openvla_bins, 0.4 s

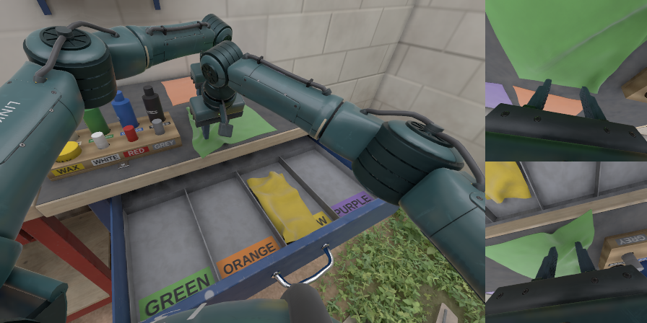R -75 -78 540, -19 43 88, -89 30 -34, 35. L -102 -202 655, -19 43 88, -89 31 -35, 56. Base. Head 14 41. Camera 1175, 0 -75 -66

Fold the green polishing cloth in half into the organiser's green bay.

152 121 142 126 126 124 126 122 133 143 127 126 124 119 128 128 128 128 128
